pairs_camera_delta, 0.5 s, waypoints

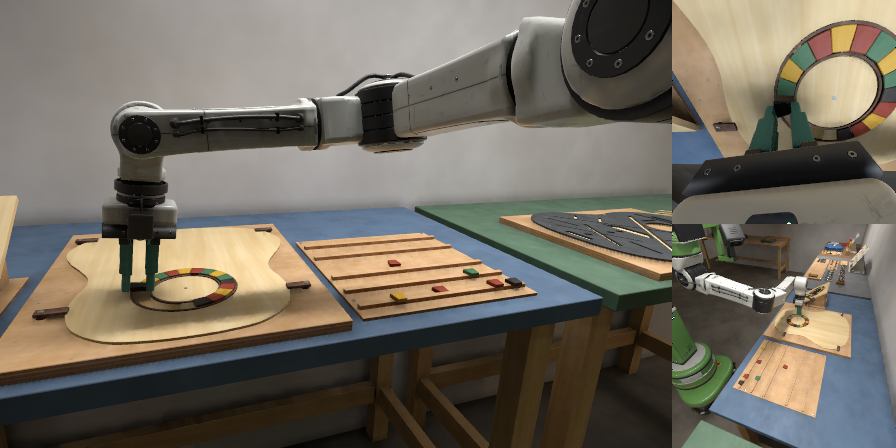R -296 85 634, -14 97 22, 90 3 43, 22. Base. Camera 295, 4 -96 -27

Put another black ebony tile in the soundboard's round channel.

position x=+1 y=+8 z=+6 rotation rx=+0.0 ry=+0.8 rz=+0.2 grip=-9 | base forward=+0 left=+0 turn_left=+0.0
